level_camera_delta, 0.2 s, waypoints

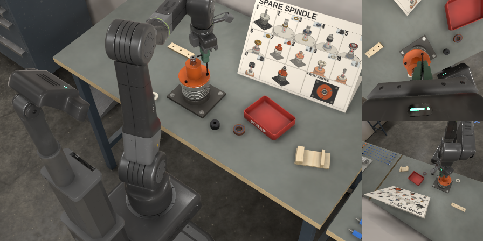R -17 1143 1168, 0 100 0, 40 0 -92, 4. Base. Camera 1349, -7 78 62, 100 9 0

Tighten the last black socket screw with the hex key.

R500501500500498500496 B500500500
